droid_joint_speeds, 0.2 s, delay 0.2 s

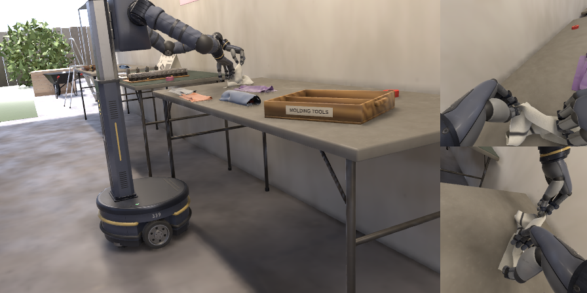R joints 52 33 -72 98 38 -57 34, 549 -55 856, 1 1 -100, 85 53 1, 50, tips 15 14 124, 21 79 125, 4 80 125, -12 80 122, -27 82 110. L joints 52 12 -43 64 56 -52 2, 686 0 924, 0 -35 -94, -86 49 -18, 0, tips 15 -40 126, 21 -54 126, 3 -50 127, -13 -47 122, -27 -49 109. Torso joints 736. Base. Camera -506 -2321 1086, 39 89 -25, 90 -42 -8

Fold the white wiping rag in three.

[-0.03, -0.05, -0.03, -0.21, 0.00, 0.16, -0.08, 0.47, 0.000, 0.000, 0.000, 0.000, 0.000, 0.000, 0.000, 0.000, 0.000, 0.000, 0.000, 0.000, 0.000, 0.000, 0.000, 0.00, 0.00, 0.00, 0.00, 0.00, 0.00, 0.00, 1.00, 0.000, 0.000, 0.000, 0.000, 0.000, 0.000, 0.000, 0.000, 0.000, 0.000, 0.000, 0.000, 0.000, 0.000, 0.000, 0.001, 0.000, 0.000, 0.00]
